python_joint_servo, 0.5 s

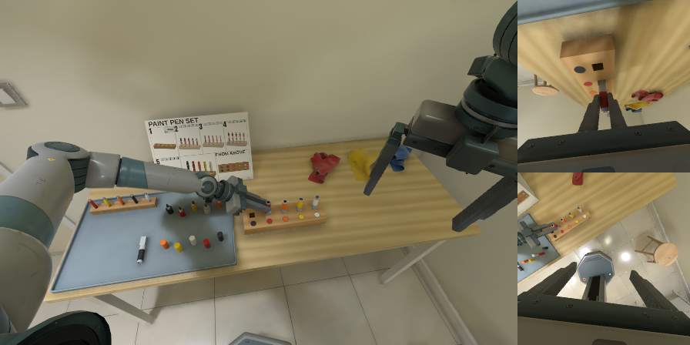R joints 101 46 -73 137 -66 101 -66, 394 -200 488, -1 0 -100, -34 -94 0, 128. L joints 66 42 -108 95 100 -10 -39, 596 75 98, 25 -73 -64, 95 33 0, 19. Torso joints 885. Base. Camera 133 15 808, 65 13 -75, 19 -98 0
right.servo_j([1.765, 0.811, -1.275, 2.384, -1.154, 1.765, -1.157])
right.gripper.move(0.128)
left.servo_j([1.145, 0.730, -1.889, 1.662, 1.742, -0.181, -0.678])
left.gripper.move(0.019)
torso.move(0.885)
base.move(0.000, 0.000, 0.000)

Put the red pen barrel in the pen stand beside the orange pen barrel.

right.servo_j([1.764, 0.810, -1.276, 2.382, -1.155, 1.766, -1.159])
left.servo_j([1.114, 0.723, -1.869, 1.640, 1.751, -0.183, -0.708])
left.gripper.move(0.000)
